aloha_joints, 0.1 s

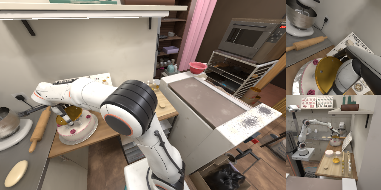R joints -46 17 92 -35 45 27, 557 458 1079, 0 0 -100, 93 36 0, 136, tips 21 -23 170, 30 151 176, 6 151 177, -19 146 173, -40 142 148. Torso joints 525. Base. Camera 20 129 1599, 70 -26 -66, -35 -94 0
[-0.796, 0.303, 1.607, -0.612, 0.778, 0.473, 1.00, 0.021, -0.023, 0.170, 0.030, 0.151, 0.176, 0.006, 0.151, 0.177, -0.019, 0.146, 0.173, -0.040, 0.142, 0.148, 0.525, 0.000, 0.000, 0.000]

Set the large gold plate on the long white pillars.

[-0.795, 0.302, 1.607, -0.612, 0.781, 0.471, 1.00, 0.021, -0.017, 0.172, 0.030, 0.146, 0.178, 0.006, 0.148, 0.177, -0.018, 0.144, 0.173, -0.040, 0.145, 0.147, 0.525, 0.000, 0.000, 0.000]
